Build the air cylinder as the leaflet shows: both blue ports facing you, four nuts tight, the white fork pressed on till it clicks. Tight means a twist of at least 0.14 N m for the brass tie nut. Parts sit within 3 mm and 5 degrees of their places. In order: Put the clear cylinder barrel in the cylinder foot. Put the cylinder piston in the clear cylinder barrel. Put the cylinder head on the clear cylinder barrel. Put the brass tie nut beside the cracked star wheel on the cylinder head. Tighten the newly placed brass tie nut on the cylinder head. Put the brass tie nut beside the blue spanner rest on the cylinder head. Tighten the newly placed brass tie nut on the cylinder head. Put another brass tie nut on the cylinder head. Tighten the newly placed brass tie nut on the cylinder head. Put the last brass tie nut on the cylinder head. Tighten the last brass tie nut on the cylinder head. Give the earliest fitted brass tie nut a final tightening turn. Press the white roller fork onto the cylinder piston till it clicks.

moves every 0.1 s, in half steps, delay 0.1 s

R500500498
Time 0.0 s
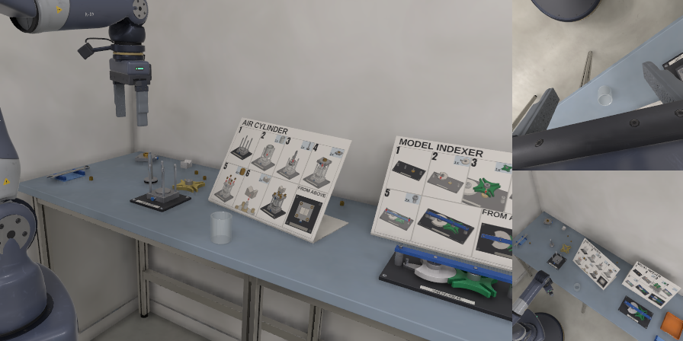C517 R433548483500600500439500579110e391489409

B501502501
B504508504
B509515508
B514522512
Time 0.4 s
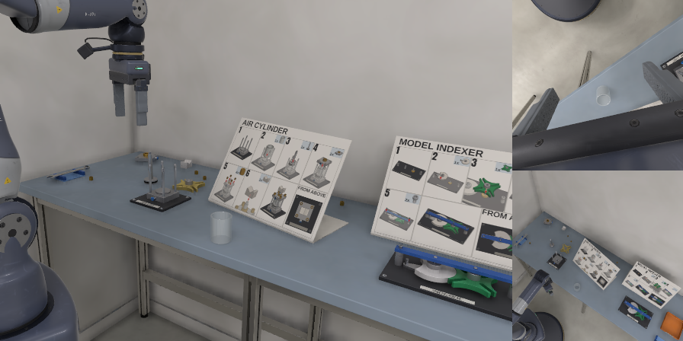C517 R432548484500600500439500579110e391489411

B518530515
B521537518
B524542522
B526547525
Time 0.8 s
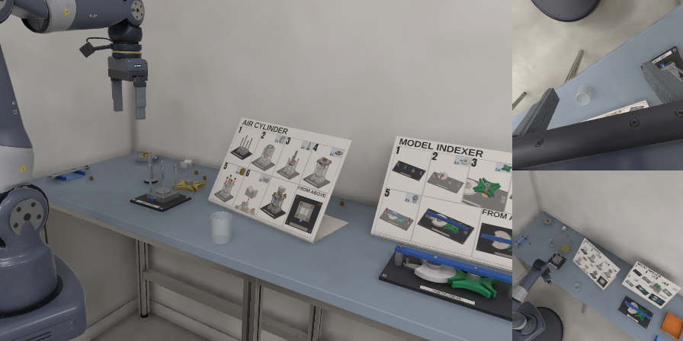C517 R425548504500600500435500576110e389489426

B529552527
B531555528
B533557529
B534560531
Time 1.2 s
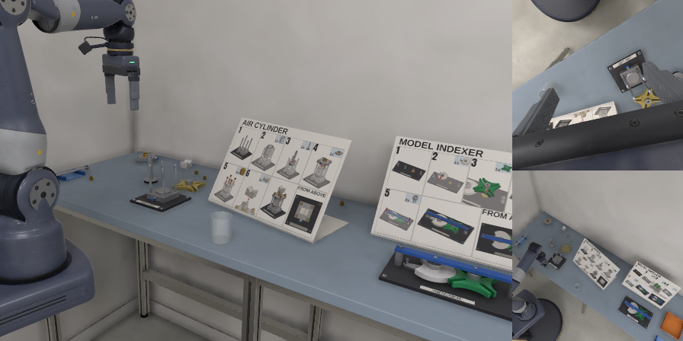C517 R412548534500600500429500570110e383489451

R500500502 B533559530
B533560530
B533559530
B531554529
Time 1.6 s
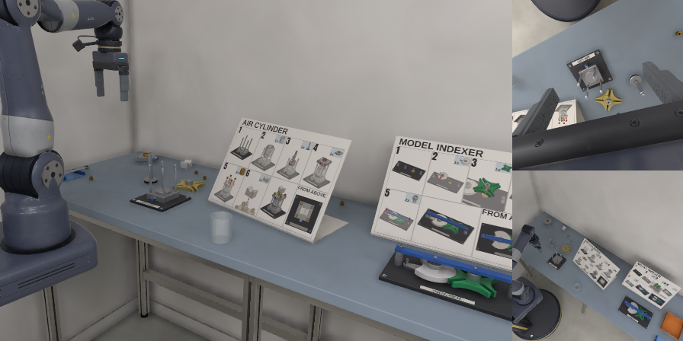C517 R394548567500600500422500563110e373489482

B529551527
B527548525
B524543522
B521537519
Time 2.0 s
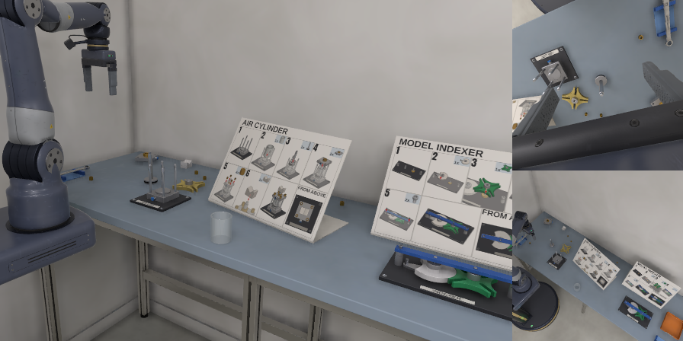C517 R377548592500600500417500556110e362489507

B518531516
B514523512
B509516508
B505508504
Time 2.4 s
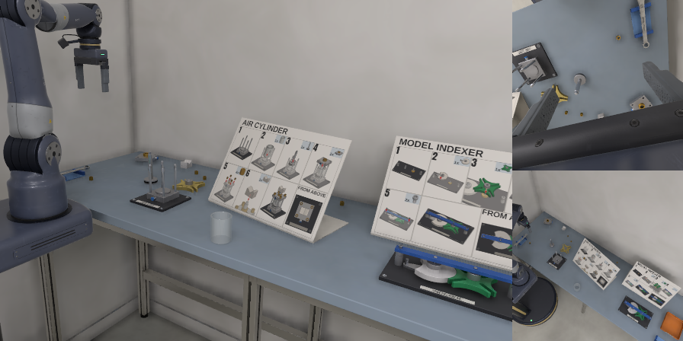C517 R367548605500600500415500553110e354489522

hold
hold
hold
hold
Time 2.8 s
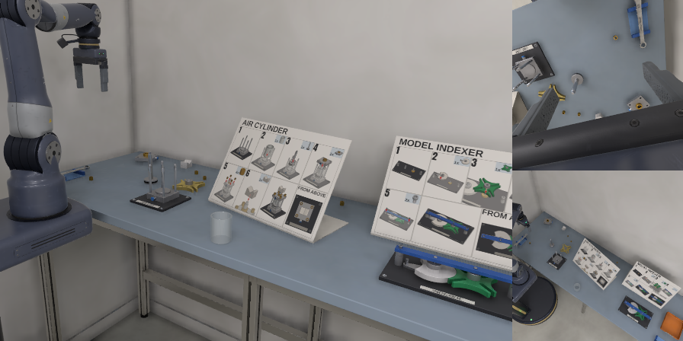C517 R366548607500600500415500552110e353489524

hold
hold
R529512475500508500474
R559526450500516500500
R579534434500522500500
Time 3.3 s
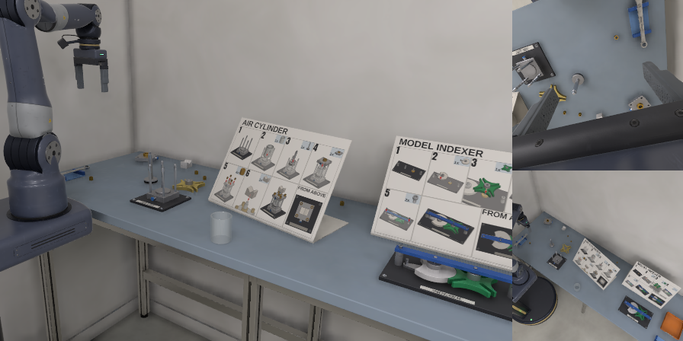C517 R368549605500600500416500554107e353489522

R588538424500526500500
R597542419500528500500
R596542421500526498500
R594542421498526498500
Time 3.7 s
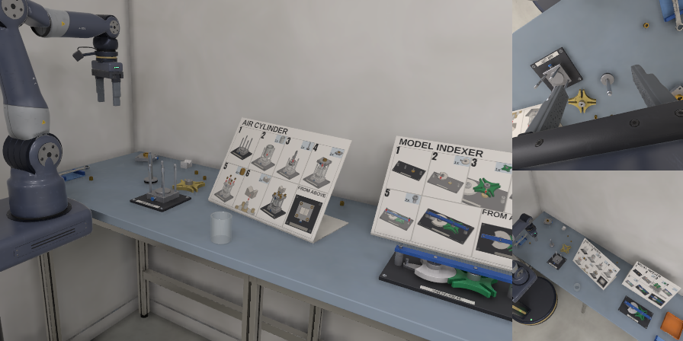C517 R384557591500600500426499567084e348490515

R597542417498528498500
R597542417500528498500
R597542419500528498500
R599544419498528500500
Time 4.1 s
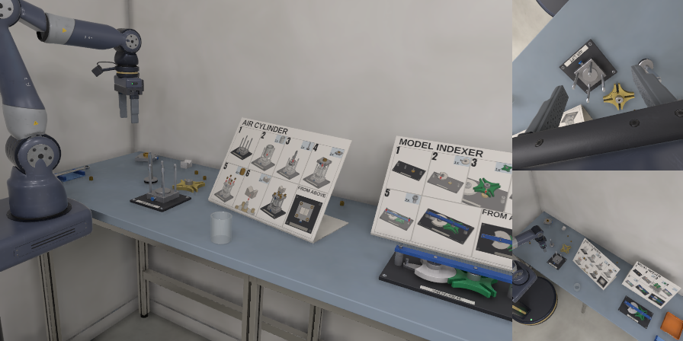C517 R407567572500600501443499582084e344490519

R596544421498526500500
R597542419498526498500
R597542419498526498500
R597544419498528498500
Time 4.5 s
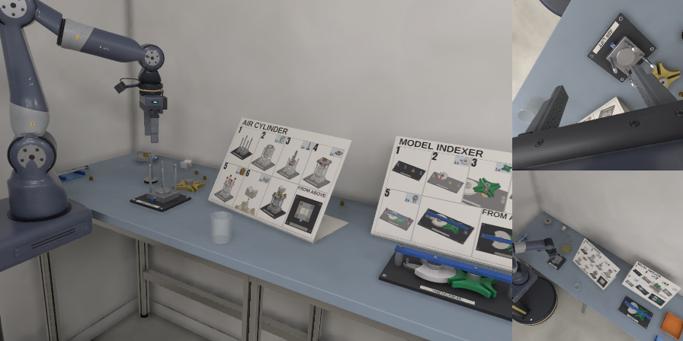C517 R428577554499600501462499592084e354489526

R597542419498528498500
R596542421498526498500
R597544419498526498500
R597544419498528498500
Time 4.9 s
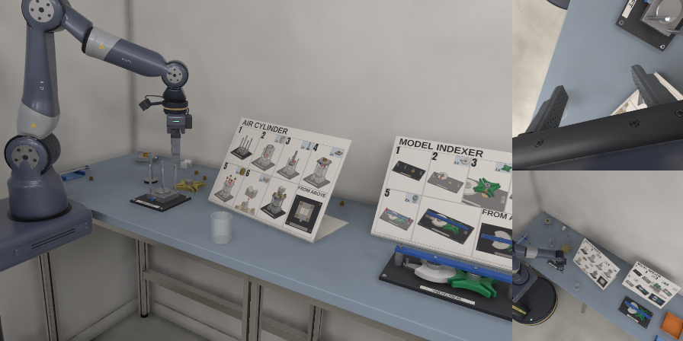C517 R449586536499600501482499598084e373491528

R594542421498528500500
R597544419498528500500
R592544425498526498500
R566546444498518498500
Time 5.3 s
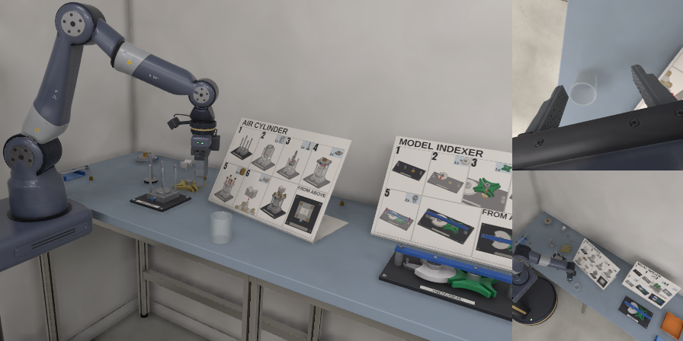C517 R469596519499600501503499600084e395499524

R537544468498510498500
R520532486
R506514499
hold
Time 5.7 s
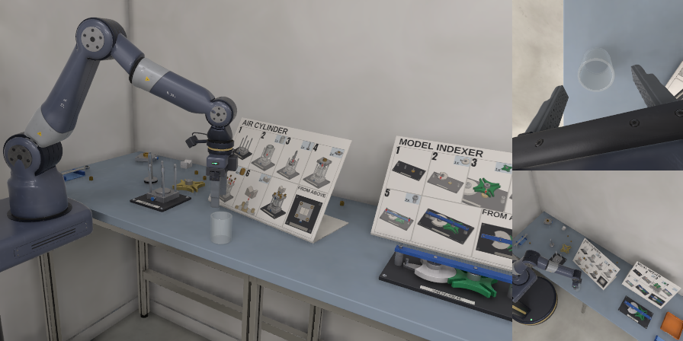C517 R479604510499600500512500599084e406506520

R498502502500500500500
hold
hold
R500498500
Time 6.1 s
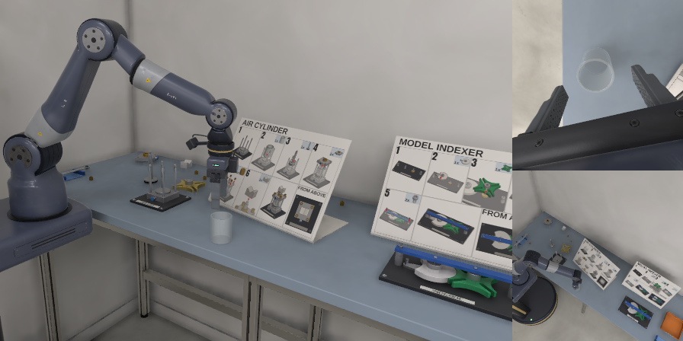C517 R480606510500600500512500599084e406506520

hold
R502512496
R509534489
R511550489
R507552495
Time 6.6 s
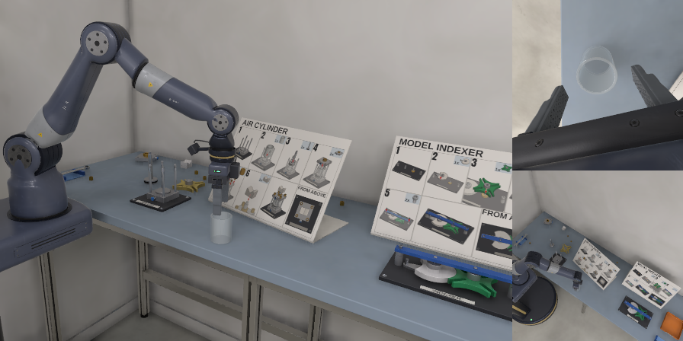C517 R481610509500600500512500599084e409508519

R500548498
R498542500
R500532500
R500514500
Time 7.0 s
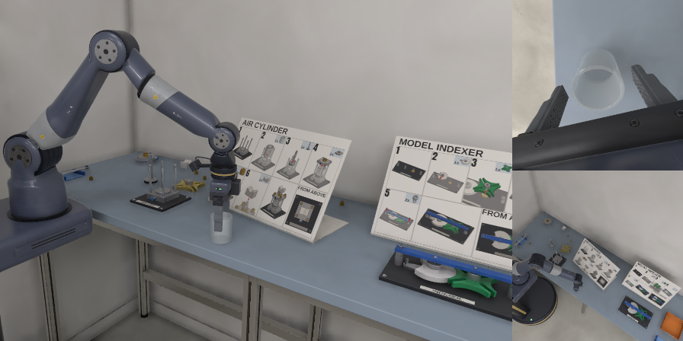C517 R482621508499600500512500599084e414513518

hold
hold
R498500502500500500467
hold
R498500500
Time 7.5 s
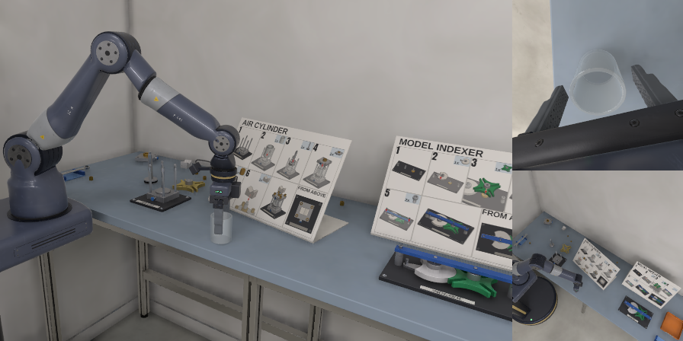C517 R482622508500600500512500599083e415513518

hold
hold
hold
hold
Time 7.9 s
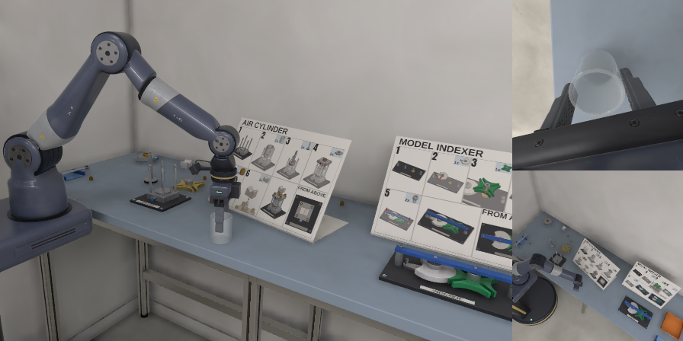C517 R482622508500600500512500599057e415513518

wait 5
R498498502
hold
hold
R498498500
hold
R498494500
R498468500
R496438504
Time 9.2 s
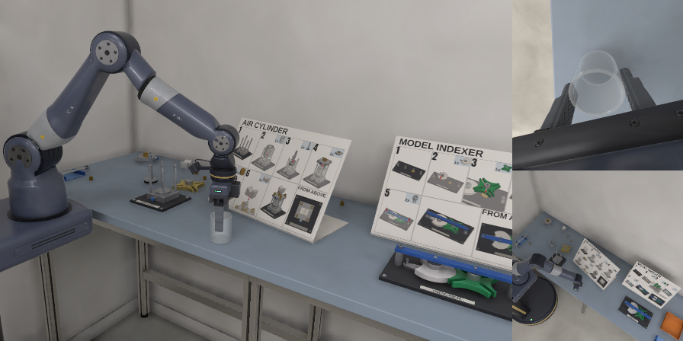C517 R482622508500600500512500599057e414513518

R486412517500504498500
R472402535500506500500
R454420558500510502500
R440444578500514500500
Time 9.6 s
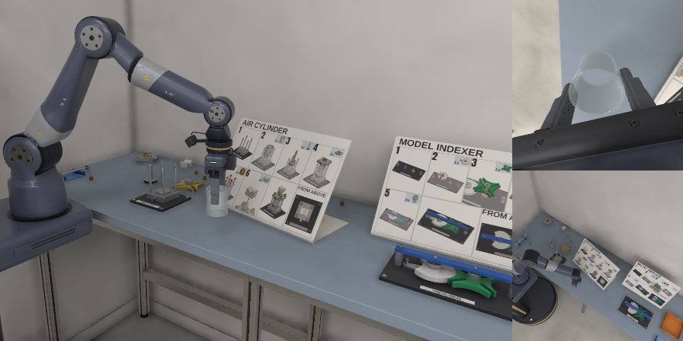C517 R477602514500600500516500599057e405505521

R433464588500516500500
R428472593502516500500
R428476593502516502500
R429476591500516502500
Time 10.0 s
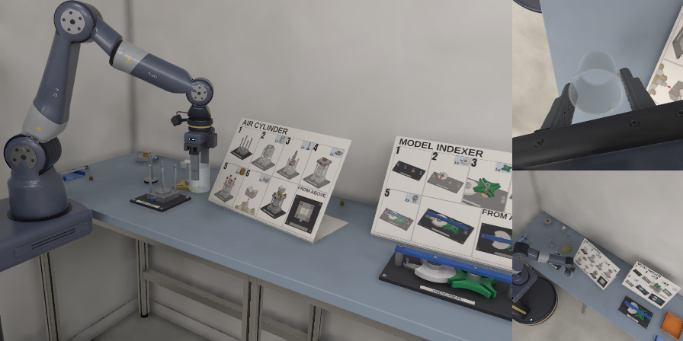C517 R462594533501600500528500596057e390497528

R429478591500516500500
R429478591502516500500
R428476593502516502500
R428476593502516502500
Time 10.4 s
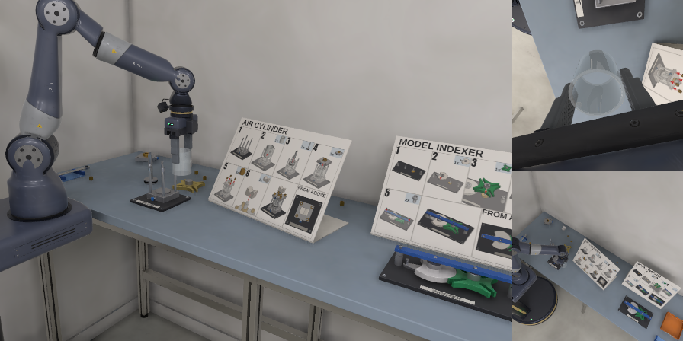C517 R447589554500600500539500592057e376492532

R431478590500516500500
R435482584500514500500
R449494565502510502500
R468508541502508502500
